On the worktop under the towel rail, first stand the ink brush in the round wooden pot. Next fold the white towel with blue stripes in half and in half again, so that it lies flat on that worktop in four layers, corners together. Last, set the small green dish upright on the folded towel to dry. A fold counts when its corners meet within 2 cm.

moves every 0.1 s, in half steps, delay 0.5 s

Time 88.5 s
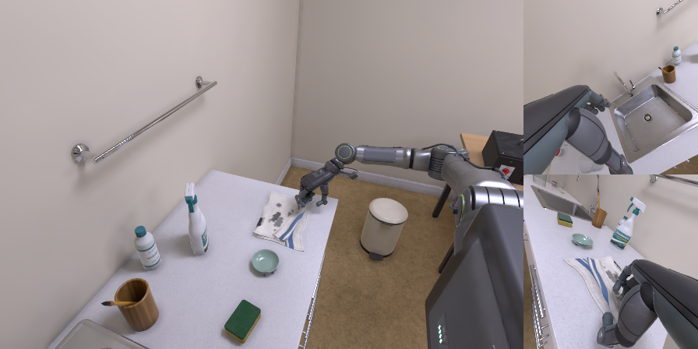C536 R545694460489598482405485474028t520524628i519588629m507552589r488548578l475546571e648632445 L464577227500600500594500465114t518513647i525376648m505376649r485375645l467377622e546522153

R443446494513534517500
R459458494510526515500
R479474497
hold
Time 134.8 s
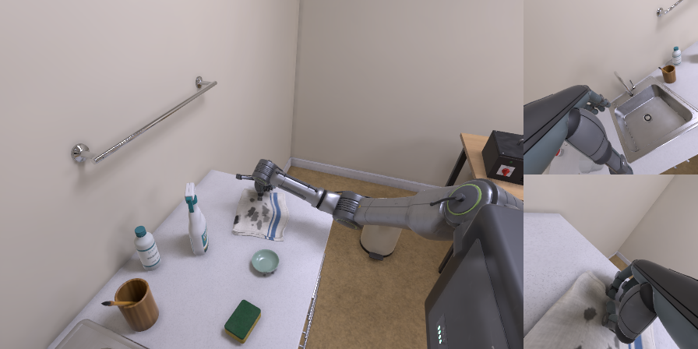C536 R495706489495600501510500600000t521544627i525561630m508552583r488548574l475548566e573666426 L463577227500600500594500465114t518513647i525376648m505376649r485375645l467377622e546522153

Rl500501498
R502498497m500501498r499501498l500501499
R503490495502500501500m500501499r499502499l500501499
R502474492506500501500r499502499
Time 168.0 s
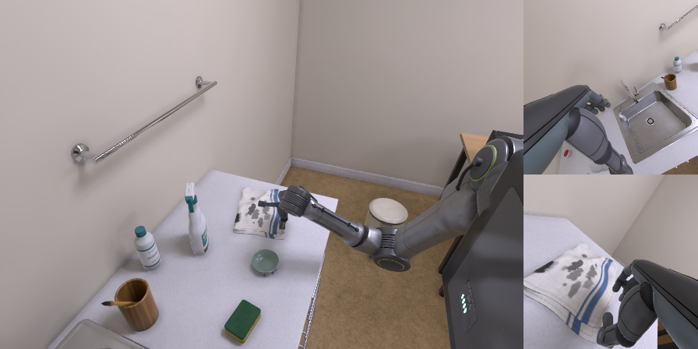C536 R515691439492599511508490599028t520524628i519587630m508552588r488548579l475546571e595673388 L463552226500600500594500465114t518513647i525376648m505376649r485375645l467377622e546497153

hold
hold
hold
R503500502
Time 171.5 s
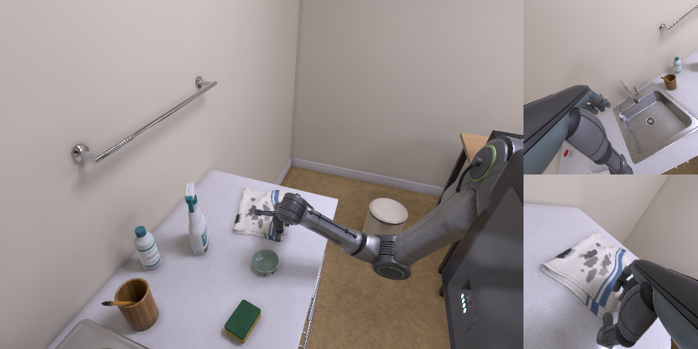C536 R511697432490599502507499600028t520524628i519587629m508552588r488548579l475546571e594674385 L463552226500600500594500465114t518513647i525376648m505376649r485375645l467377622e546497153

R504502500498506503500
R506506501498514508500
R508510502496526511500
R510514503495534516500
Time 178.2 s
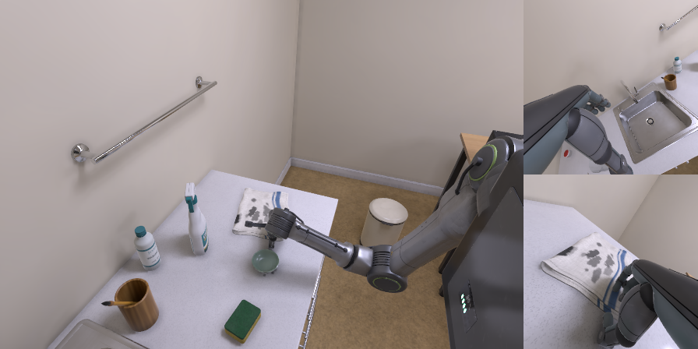C536 R507705432492599509513492599028t519524628i519588629m508552588r488548578l475546571e588675376 L463552226500600500594500465114t518513647i525376648m505376649r485375645l467377622e546497153

R504504512t501504500i501495500
R507506516
R506506517500500500500t501504500i501495500
R506504517t500503501i500495500
R504504516t500503501i500495500
R504504512t500503501i500495500 L503498502
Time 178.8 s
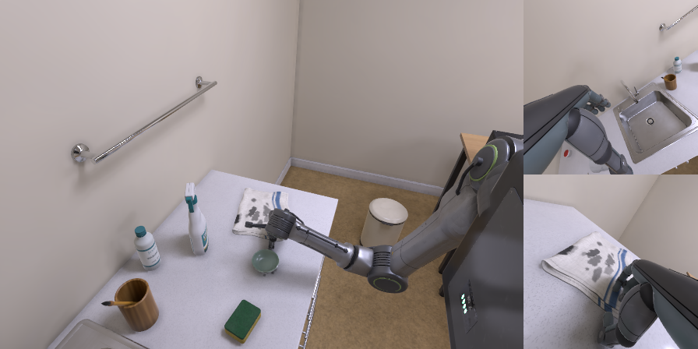C536 R507705432492599509513492599027t519525628i519587629m508552588r488548578l475546571e588675376 L463552226500600500594500465114t518513647i525376648m505376649r485375645l467377622e546497153

R506504510t501503501i501495500
Rt501504500i501495500
R504504509i501495500
R504504509t500504500i500495500
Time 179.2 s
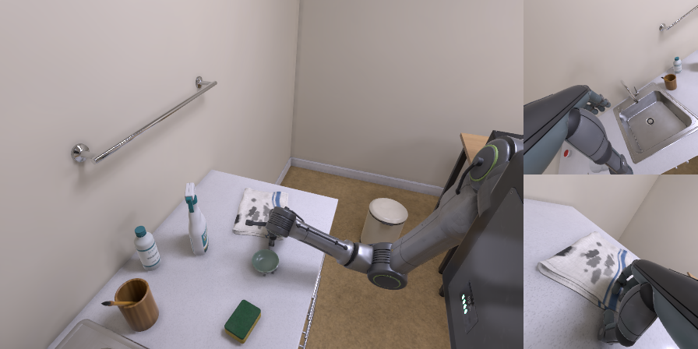C536 R507706434492599509514492599020t520528627i520581629m508552588r488548578l475546571e589674379 L463552226500600500594500465114t518513647i525376648m505376649r485375645l467377622e546497153

R504502509t500504501i500495500
R505502508t500504501i500496500
Rt500504501i500495501
R504504505t500504500
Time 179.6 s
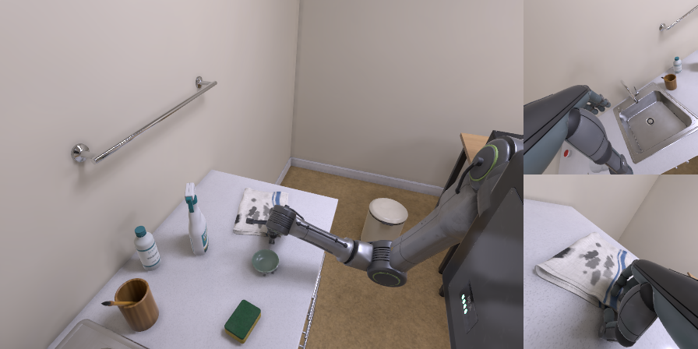C536 R507706436492599509514493599014t520531628i521575629m508552588r488548578l475546571e589674380 L463552226500600500594500465114t518513647i525376648m505376649r485375645l467377622e546497153

R504504505t500505500i500495500
Rt500505500i501495500
Rt500505500i501495500
Rt500505500i501495500
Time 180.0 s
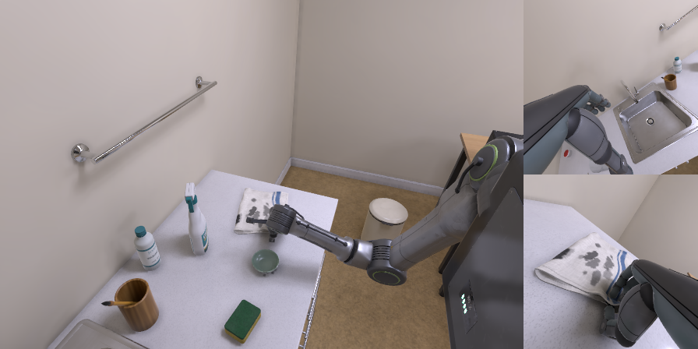C536 R507706437492599509514492599007t520535628i522569629m508552588r488548578l475546571e589674381 L463552226500600500594500465114t518513647i525376648m505376649r485375645l467377622e546497153

Rt500505500i500499500
Rt500502499i500498499
Rt501506497i501495497m500500498r500500498l500501498
Rt501509495i501491495m500500496r500500496l501500497
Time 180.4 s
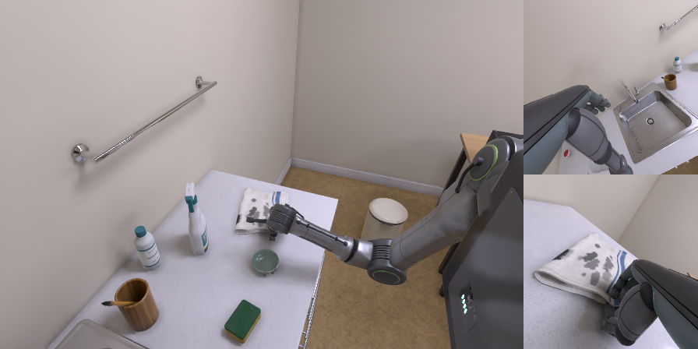C536 R508706437492599509514492599001t520539628i522565630m508552588r488548578l475546571e589674381 L463552226500600500594500465114t518513647i525376648m505376649r485375645l467377622e546497153

Rt501511495i501491495l501501497
Rm500500496r500500496l501501497
Rm500500496r500500497l501501497
Rr500500497l500500497
Rm500500496r500501497l500500497
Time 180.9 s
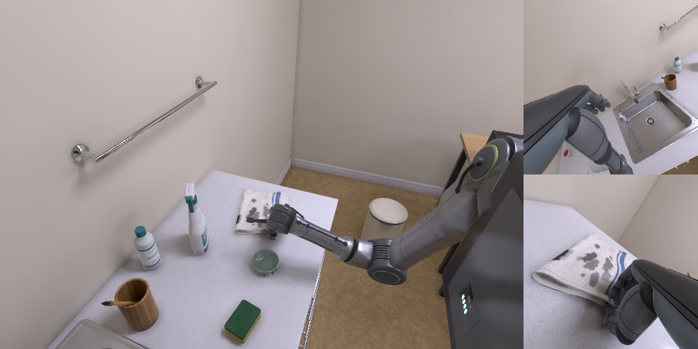C536 R508706437492599509514492599000t520541628i523562629m508552588r488548578l475546571e589674381 L463552226500600500594500465114t518513647i525376648m505376649r485375645l467377622e546497153

Rm500500496r500501497
Rr500501497l500501497
R503500502m500500497r500501497
R504498500m500501497l500501498
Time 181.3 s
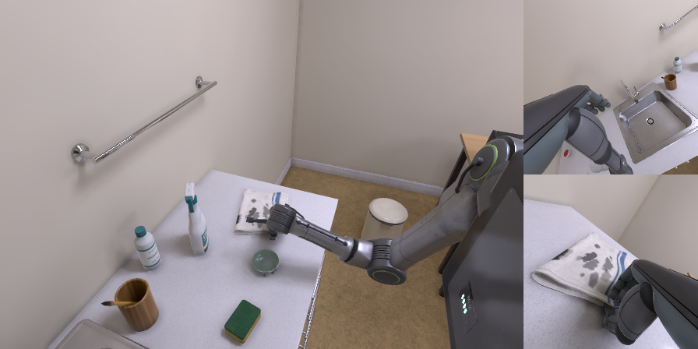C536 R508706437492599509514492599000t520542628i523560628m508552582r488548573l475548566e589674381 L463552226500600500594500465114t518513647i525376648m505376649r485375645l467377622e546497153

R506492494497498501500r499501498l500501499
R504484489496496502500m499501499r499502499l500501499
R506474482495494504500i501492496
R505468480497492505500r500502499
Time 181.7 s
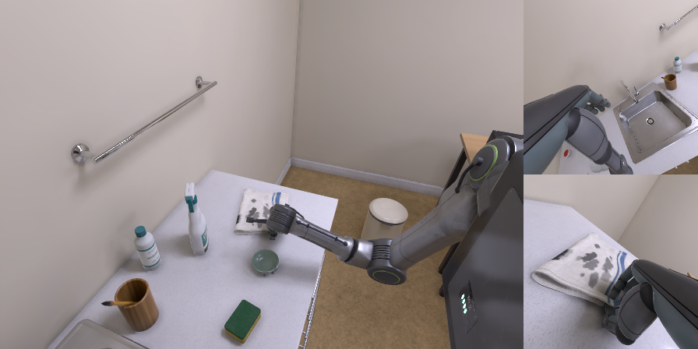C536 R508706437492599509514492599000t520542628i523560628m508552578r489548570l475548563e589674381 L463552226500600500594500465114t518513647i525376648m505376649r485375645l467377622e546497153

R506466478497492505500
R506466478497494505500
R506472482497494505500
R504478486t501510495
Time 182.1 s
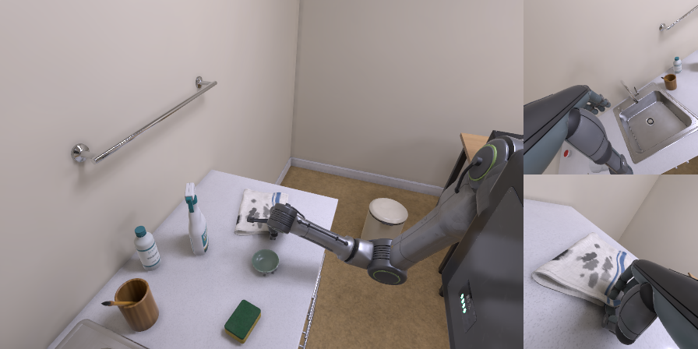C536 R508705436492599508513493599000t520542628i523560628m508553575r488550567l474549561e590674381 L463552226500600500594500465114t518513647i525376648m505376649r485375645l467377622e546497153

R502486492498498503500
hold
hold
hold
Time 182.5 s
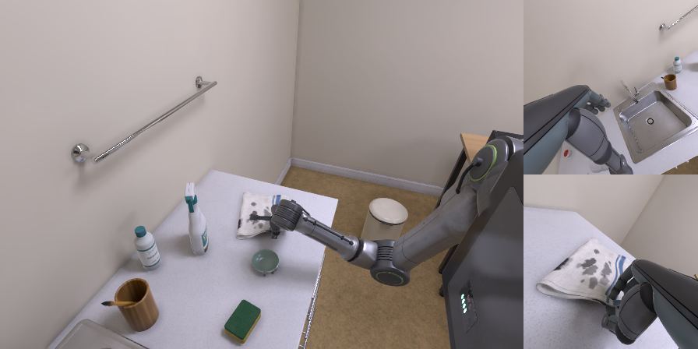C536 R508699433488599506508495600000t521542628i523560629m507553575r488551566l474550561e592674381 L463552226500600500594500465114t518513647i525376648m505376649r485375645l467377622e546497152

hold
R504490505
R505480508499500502500
R505462515496500502500
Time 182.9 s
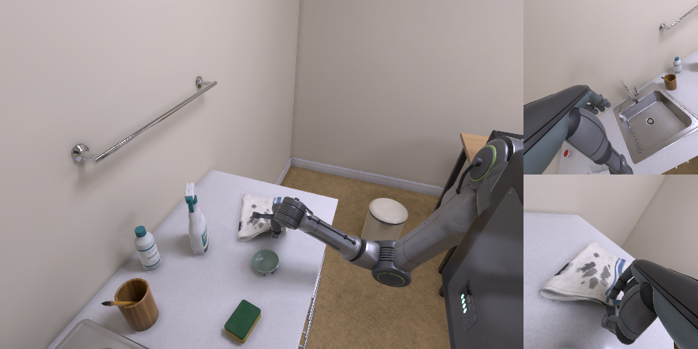C536 R509696431486599504507497600000t521542628i523560629m507553575r488551566l474550561e592675380 L463552226500600500594500465114t518513647i525376648m505376649r485375645l467377622e546497153

R507448523493500503500
R508436537492500505500
R511434548491500504500
R513438561488500504500
R514446574485500505500
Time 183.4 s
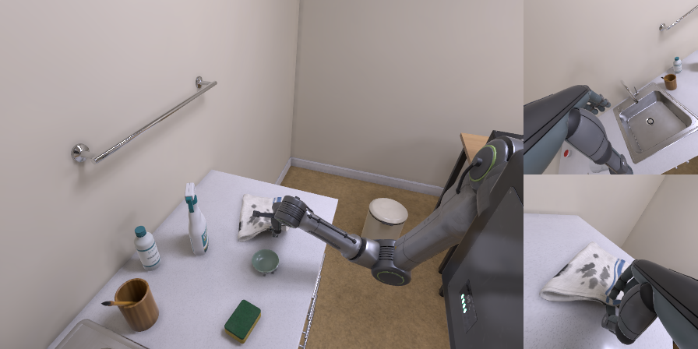C536 R509695431486599504507497600000t521542628i523560629m507553575r488551566l474550561e592674382 L463552226500600500594500465114t518513647i525376648m505376649r485375645l467377622e546497153

R516462582484500504500
R517476585484500504500
R516490582484500504500
R515500572484500504500
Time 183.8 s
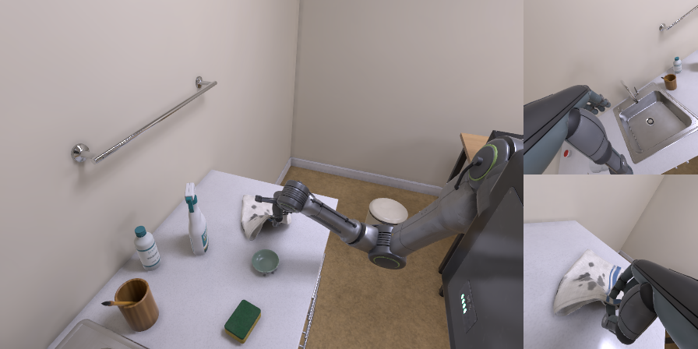C536 R510685436484599500507501600000t521542628i523560629m507553575r488551566l474550561e593670394 L463552226500600500594500465114t518513647i525376648m505376649r485375645l467377622e546497152

R513504557486500503500
R510504538
R507502520496500502500
hold
